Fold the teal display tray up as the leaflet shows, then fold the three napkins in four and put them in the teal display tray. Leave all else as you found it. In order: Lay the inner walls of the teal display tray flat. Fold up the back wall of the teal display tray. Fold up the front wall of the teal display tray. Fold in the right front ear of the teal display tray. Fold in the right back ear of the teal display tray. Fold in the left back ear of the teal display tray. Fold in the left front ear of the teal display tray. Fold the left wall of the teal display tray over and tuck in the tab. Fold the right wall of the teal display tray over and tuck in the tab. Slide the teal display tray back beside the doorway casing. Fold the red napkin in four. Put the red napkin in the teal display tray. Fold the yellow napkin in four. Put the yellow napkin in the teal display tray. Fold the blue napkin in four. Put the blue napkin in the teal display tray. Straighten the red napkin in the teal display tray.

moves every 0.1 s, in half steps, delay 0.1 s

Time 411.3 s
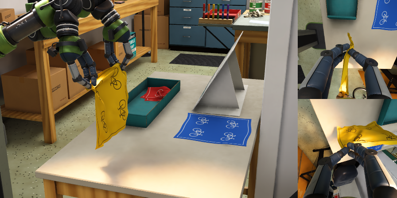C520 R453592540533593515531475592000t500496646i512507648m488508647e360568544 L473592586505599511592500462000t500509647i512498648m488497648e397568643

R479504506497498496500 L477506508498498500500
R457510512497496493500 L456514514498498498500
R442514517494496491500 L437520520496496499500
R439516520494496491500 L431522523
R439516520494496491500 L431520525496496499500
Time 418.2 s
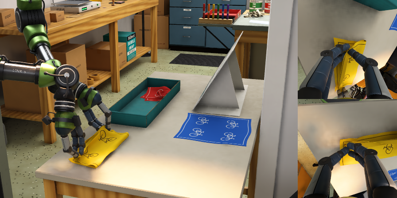C520 R439651546517597516530479593000t500496646i512507648m488508647e353569544 L457651594547587484582450472000t500508647i512498648m488497648e379565670

hold
R502496498 L502496500
R513486494 L511486494503498504500
R528474487502500500500 L524474487505498507500
R539464482504500499500 L534464484510498510500
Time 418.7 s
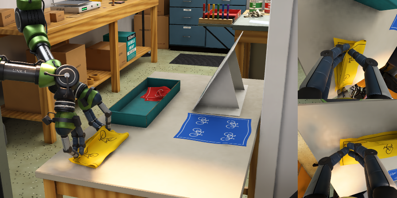C520 R440650545516597516530479593000t500496646i512507648m488508647e353569544 L458650594547587485582451472000t500508647i512498648m488497648e379565670

R543462480506500501500 L539460482510498512500
R541462480506500501500 L539458482511498514500
R543462482506500501500 L540460484511498514500
R545464481504500501500 L543464482511498514500
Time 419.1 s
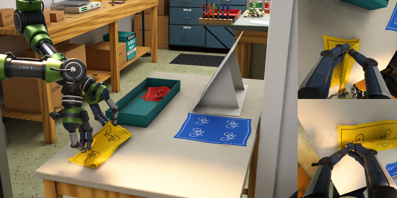C520 R447644542516597519531476592000t500496646i512507648m488508647e359568544 L464644591541591490586458470000t500508647i512498648m488497648e379566665

R551468478505500503500 L549468481511498516500
R551470478 L555470478510500521500
R547474481501500504500 L551474478510500519500
R519488492 L522486490504502509500
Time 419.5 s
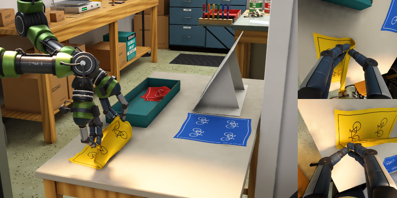C520 R456639539515596522531474592000t500496646i512507648m488508647e367568544 L472639588531595497590469469000t500508647i512498648m488497648e384568657

R487504506498500498500 L487502506499500496500
R462516515 L459514520494500489500
R455520519497500494500 L449520524493500483500
R457524518497500494500 L451526523493500483500
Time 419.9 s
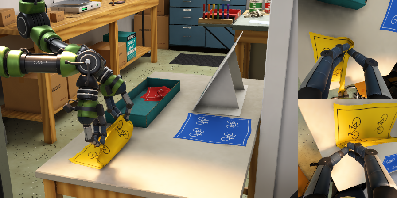C520 R456639539515597521531475592000t500496646i512507648m488508647e366568544 L472639588531595497590470469000t500508647i512498648m488497648e383568659

R461530518495500497500 L459532520492500481500
R464536517494500499500 L463536519492500481500
R466536516494500499500 L466538516492500481500
R470534516494500499500 L472534513489502484500
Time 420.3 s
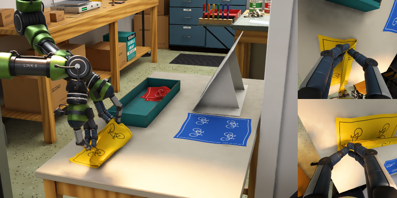C520 R450643542517597519530476592000t500496646i512507648m488508647e361568544 L466643591540592493587460470000t500508647i512498648m488497648e380567663

R478528512 L478532510487504486500
R481526510496500501500 L481528510488504488500
R483524507 L483526509488504490500
R489518504 L487518506
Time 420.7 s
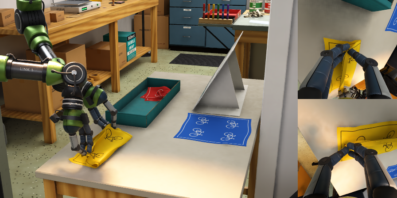C520 R445649544517597516530479593000t500496646i512507648m488508647e358569544 L462649593548586486582450472000t500508647i512498648m488497648e379566667

L493510503495502497500
hold
hold
L498498500
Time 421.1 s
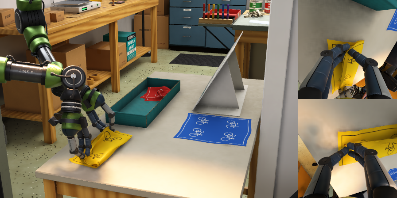C520 R444651545516597516530480593000t500496646i512507648m488508647e358569544 L461651593550585483581447473000t500508647i512498648m488497648e379566668

hold
hold
L498498500
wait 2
R496498501t500505497i500494497m500496498 L498492500t500492496i500506497m500506497
R494498501t500495499i500503499m500504499 L496488501t500501498i500495498m500495498
R491498504t500484499i500512499m500512499 L492486501t500512499i500485499m500485499
R489498504t500481500i500516500m500514500 L489492504t500516499i500480499m500481499
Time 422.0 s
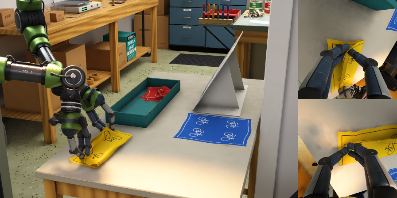C520 R444651545516597516530480593000t500493645i512508647m488510646e357569544 L460650593550585483581447473000t500509645i512496647m488495647e379565668

R489496504 L481498506t500515500i500482500m500483500
R488496502 L473502509t500507500i500490500m500490500
R486492503 L466504512m500496500
R484490501 L460504514
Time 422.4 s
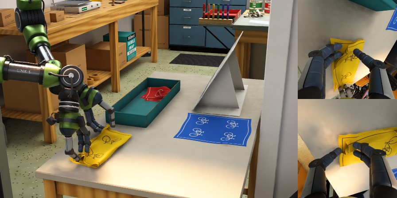C520 R442651545516597516530480593029t500477645i512522647m488522647e356569544 L458650594550585483581447473029t500524645i512478646m488478646e379565670

R480482502 L454502515
R480476502 L450498515
R480466500 L450494517
R477460496 L454488517
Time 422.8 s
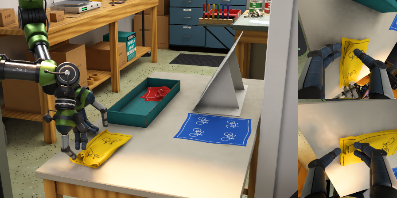C520 R439648545517597516530480593030t500476645i512523647m488523647e351569544 L449650597550585483580447473030t500524645i512477647m488477646e380563677

R478452490 L460478516
R479446486 L468464512
R483440483 L479448508
R486436480 L491436504
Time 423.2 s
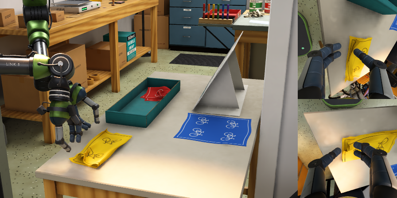C520 R436639544517597516530480593030t500476645i512523647m488523647e346568543 L443646599550585483580447473030t500524645i512477647m488477646e383561684

R489438476 L502428500
R495442474 L509428496
R496460480 L509448496
hold
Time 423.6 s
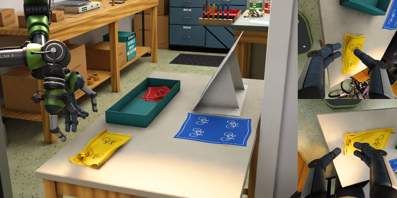C520 R434630540517597516530480593030t500476645i512523647m488523647e344568544 L443636599550585483581448473030t500524645i512477647m488477646e381559688

hold
hold
L500500500
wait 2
R502502502500494500500t500508500i500491500m500491500 L504502497501500504500t500492500i500508500m500508500
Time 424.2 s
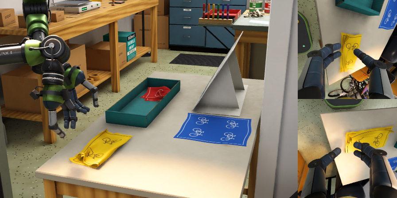C520 R434627539516597516530480593030t500476645i512523647m488523647e344568544 L444632599550585483581447473030t500524645i512477647m488477646e380559688

R506504501500486502500t500512500i500487500m500488500 L509504496503500507500t500488500i500512500m500512500
R513510502498472502500t500509500i500491500m500492500 L517506493505500515500t500489500i500512500
R516512501498462502500t500504499i500495499m500496499 L524506489508500521500t500497499i500503499m500503499
R521514502498454502500t500503500i500497499m500497500 L530506488509500525500t500498500i500503500m500503500
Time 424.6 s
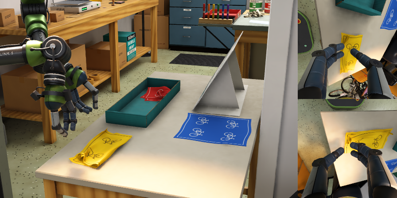C520 R435628539514598517524480595012t500485646i512514647m488514647e345568544 L445633598546587485583451472011t500514645i512486647m488486647e378559686

R520514500498452502500t500504499i500496499m500496499 L534506488509500525500t500497499i500503499m500503499
R520516500498450502500t500508497i500493498m500493498 L536508487509500527500t500491497i500507498m500507498
R521514502498450502500t500501500i500499500m500498500 L536508487509502527500t500499500i500501500m500501500
R521514504499452504500t500504499i500497499m500496499 L536508485509502527500t500496499i500503499m500503499
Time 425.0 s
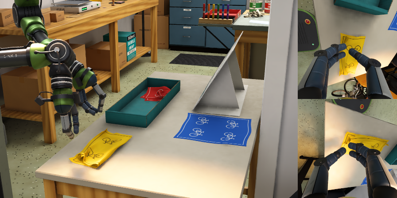C520 R439631539508598519497481598003t500490644i512509646m488510646e348568544 L451635597533594489589466470003t500510644i512490646m488490646e374562678

R521514504498452502500t500497502i500503501m500502501 L534510488509502527500t500502501i500499501m500499501
R521516504498452502500 L534510488509500527500t500503501i500498501m500498501
R521516502498452502500 L532510488509500527500i500498501
R521514502498452502500 L532510488509500525500
